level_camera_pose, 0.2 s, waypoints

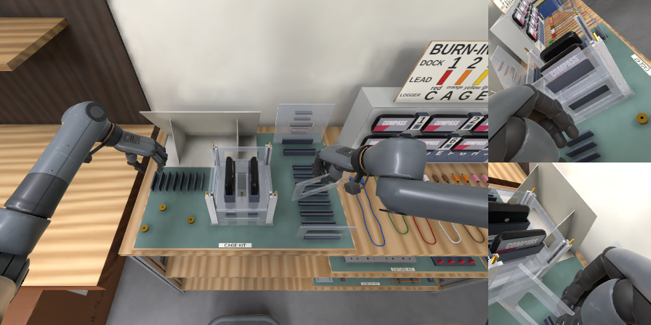R 212 501 347, -2 100 3, -47 -4 88, 1, tips 17 38 123, 24 56 124, 6 54 124, -13 52 121. L -292 563 425, 0 100 -1, -98 0 -18, 33, tips 17 -22 124, 26 -71 124, 6 -71 124, -15 -71 121. Base. Head -1 52. Camera 774, 0 78 62, 100 0 0
R553625337498600503453496588001t500500500i500500500m500500500r500500500 L427641356500600499402500482033t500500500i500500500m500500500r500500500 B500500500 E500500

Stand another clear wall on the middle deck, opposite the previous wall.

R548622340498600503437496577000t502518493i499490496m500494497r500497499 L427641356500600499401500483034i500501500m500501500 B501500500 E502499
